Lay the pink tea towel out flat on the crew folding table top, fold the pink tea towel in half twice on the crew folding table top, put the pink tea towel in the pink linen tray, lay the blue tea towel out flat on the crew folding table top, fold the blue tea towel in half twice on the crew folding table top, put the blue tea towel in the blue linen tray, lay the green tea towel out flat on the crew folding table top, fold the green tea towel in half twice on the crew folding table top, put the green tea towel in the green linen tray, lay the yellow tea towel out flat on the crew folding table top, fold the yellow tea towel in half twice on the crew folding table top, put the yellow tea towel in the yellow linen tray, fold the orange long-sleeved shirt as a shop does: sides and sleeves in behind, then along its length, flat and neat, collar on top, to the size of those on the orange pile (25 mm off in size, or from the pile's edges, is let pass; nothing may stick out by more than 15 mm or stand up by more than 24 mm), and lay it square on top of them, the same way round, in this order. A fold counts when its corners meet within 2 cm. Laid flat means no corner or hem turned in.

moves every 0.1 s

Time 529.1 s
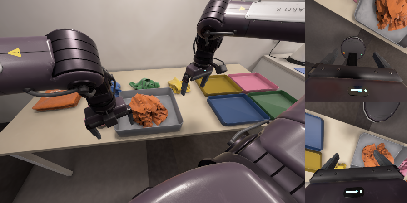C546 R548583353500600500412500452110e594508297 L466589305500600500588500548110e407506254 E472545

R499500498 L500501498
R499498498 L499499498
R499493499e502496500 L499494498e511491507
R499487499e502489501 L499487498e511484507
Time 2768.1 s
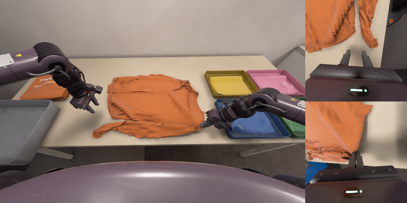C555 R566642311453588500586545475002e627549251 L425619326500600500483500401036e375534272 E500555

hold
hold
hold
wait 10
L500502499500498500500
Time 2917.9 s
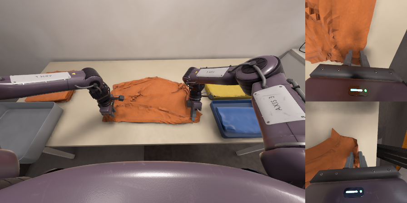C555 R562657328500581441497441419015e573553311 L438649334500600500501500400022e386546290 E500555

R499494504
R499488507501500500500
R499484508502500499500
R500487506506500500500
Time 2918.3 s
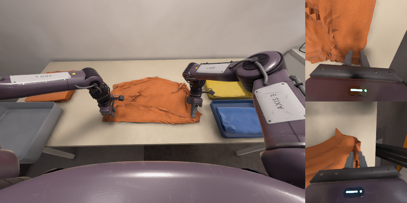C555 R562651332501583444497444417015e572550311 L438649334500600500501500400022e386546290 E500555

R501492502510500500500
R501496498514499500500
R500498495516499500503
R499499495517499501500
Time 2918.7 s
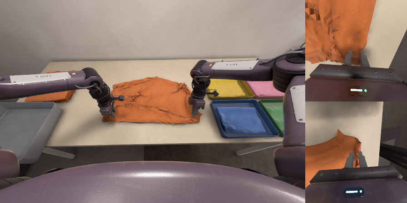C555 R562649331501593462498462407015e588543305 L438649334500600500501500400022e386546290 E500555

R498499495518499501500
R499499495517499500500e536497474
R499499496515499500496e532500475
R499499496511499500500
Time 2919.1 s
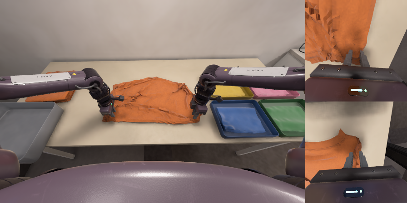C555 R562649330501599486500486401018e602541296 L438649334500600500501500400022e386546290 E500555

R499499498507500500500
R499500499503500500506
hold
hold
hold
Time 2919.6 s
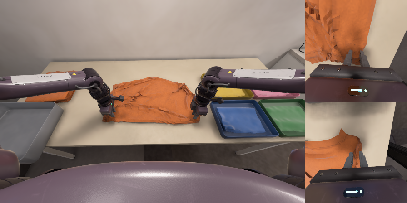C555 R562649330501600490500490400018e605541293 L438649334500600500501500400022e386546290 E500555

hold
R499500499500500500515
hold
R499500499500500500486
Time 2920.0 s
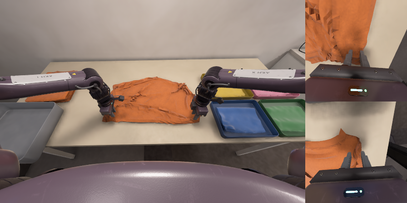C555 R562649330500599490500490401030e605541293 L438649334500600500501500400022e386546290 E500555

hold
hold
hold
hold
R499501500
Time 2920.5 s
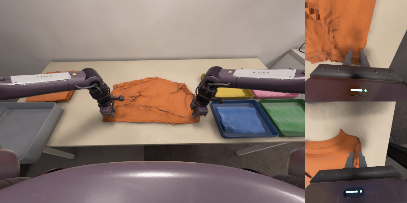C555 R562649330500599490500490401014e605541293 L438649334500600500501500400022e386546290 E500555

hold
hold
hold
R501503498506500500500e513506487
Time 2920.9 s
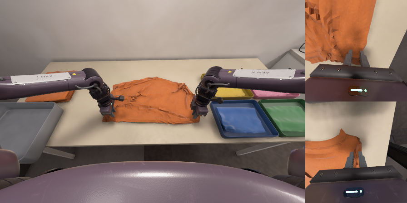C555 R562649330500600491500491400014e605541293 L438649334500600500501500400022e386546290 E500555

R503506498511500500500e521510479
R502512498508500500500e515512485
R500519500
R499523501e502515499
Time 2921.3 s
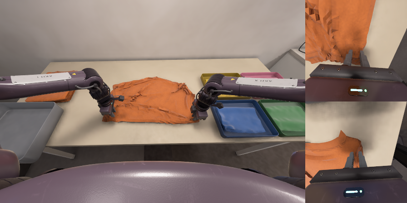C555 R563656330500600500500500400014e608546290 L438649334500600500501500400022e386546291 E500555

R499522500e503517497 Le506499506
R500514499e504511496
R500501499
R500481497
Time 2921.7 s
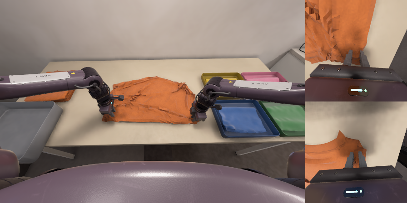C555 R564657330500600500500500400014e609549290 L438648334500600500501500400022e386546290 E500555

R498466498
R486474499
R475492500
R469501501
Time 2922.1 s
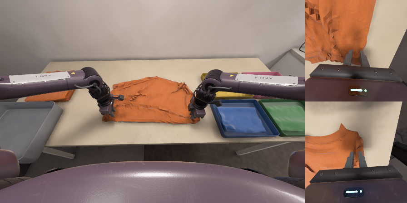C555 R557649330500600500500500400014e608546290 L438648334500600500501500400022e386546290 E500555

R471503502
R482511501
R494519499
R500523499e500507500
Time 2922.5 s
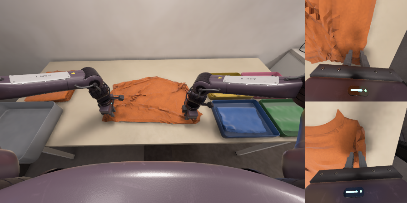C555 R551655330500600500500500400014e603549295 L438648334500600500501500400022e386546290 E500555

R500522500
R498513499
R498501499
R499484499
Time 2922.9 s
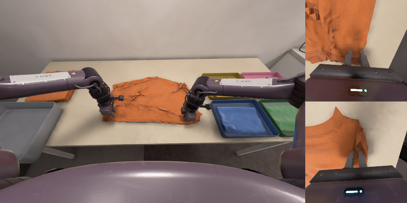C555 R551658330500600500500500400014e601550297 L438648334500600500501500400022e386546290 E500555

R499468500
R499474500
hold
hold
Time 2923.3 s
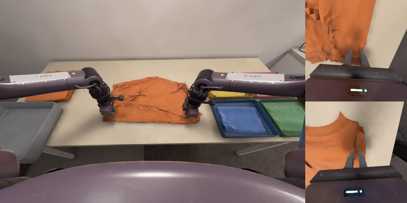C555 R551649331500600500500500400014e603546295 L438648334500600500501500400022e386546290 E500555

hold
hold
R496501500 L500502500
R492503502500500500508 L502504501500500500504
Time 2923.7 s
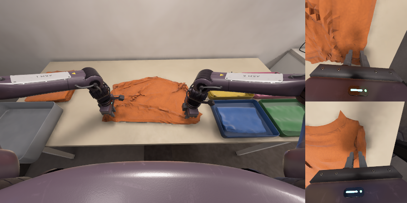C555 R550650331500600500500500400014e603547295 L438648334500600500501500400022e386546290 E500555

R485506507 L503507504
R479508512500500500516 L504510508500500500508
R477510513 L505512509
R480511512 L505513508
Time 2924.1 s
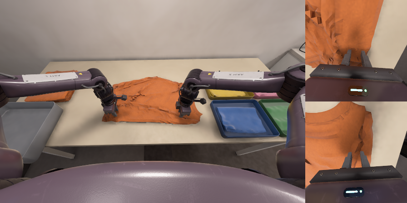C555 R542653336500600500500500400030e596549301 L441653338500600500501500400030e390548294 E500555

R487512507 L503512505
R493512504e496503502 L502512502e512502510
R497512500 L500512500e510502508
R498511498 L499512499e509503507
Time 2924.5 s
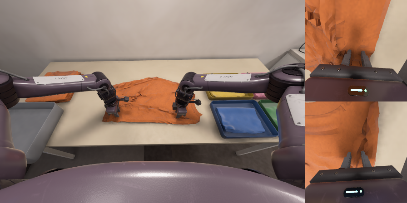C555 R539659338500600500500500400030e591552304 L442659339500600500501500400030e393551296 E500555

R499508498 L499510498
R498505499 L499505499
hold
hold
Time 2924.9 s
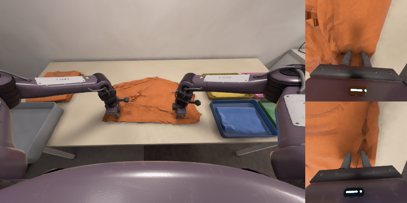C555 R539660338500600500500500400030e590553305 L442660340500600501501501400030e393552297 E500555

R498505497 L499504497
R498505495 L499504495
R499505491 L499504491
R499505487 L498504487499500500497
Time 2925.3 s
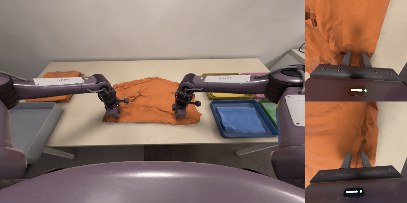C555 R539660336500600500500500400030e591553304 L442660338500600501501501400030e392552296 E500555

R499505484 L498504485499500500509
R499505483 L498504484
R500505484 L498504483
R500504484 L498504483
